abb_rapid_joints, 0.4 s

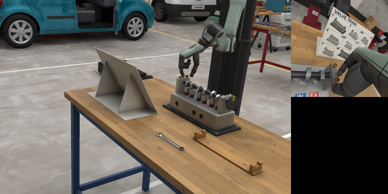R joints 12 23 94 -32 -96 52, 635 -220 1045, -1 0 -100, 29 -96 -1, 12, tips 20 34 149, 21 78 150, 8 52 89, -13 48 80. Torso joints 801. Base. Camera 2388 -58 1549, -92 -20 -35, -23 97 7
MoveAbsJ [12.2,22.8,93.9,-32.0,-96.2,51.6], vmax, fine, tool0;
g_MoveTo 12.3;
Set_thumb [19.9,33.8,149.2];
Set_index [20.9,78.4,150.5];
Set_middle [8.3,52.1,89.1];
Set_ring [-13.3,48.3,79.9];
Set_torso [801.1];
Set_base [0.0,0.0,0.0];

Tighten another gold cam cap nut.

MoveAbsJ [19.7,17.4,102.0,-11.3,-83.9,16.6], vmax, fine, tool0;
Set_thumb [20.3,33.4,149.2];
Set_index [21.5,78.4,150.5];
Set_middle [8.2,52.2,89.3];
Set_ring [-13.3,48.5,79.5];
